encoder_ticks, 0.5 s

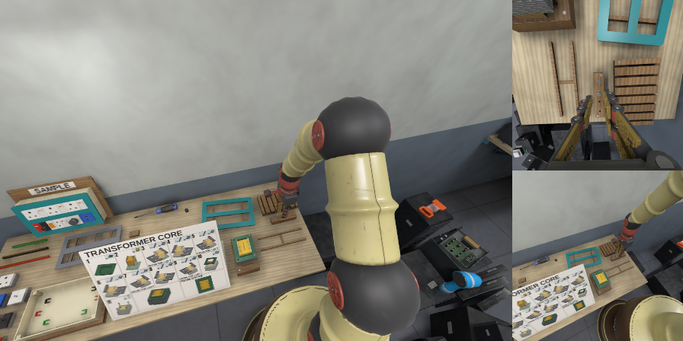R joints 7 15 30 108 1 28 81, 500 -55 843, -1 0 -100, 100 3 -1, 22. Torso joints 192. Base. Camera 54 173 1681, 64 -15 -75, -22 -97 0
2127,2214,2388,3277,2055,2363,2969,22,192,0,0,2048

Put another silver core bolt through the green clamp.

2131,2225,2395,3271,2052,2347,2967,22,192,0,0,2048
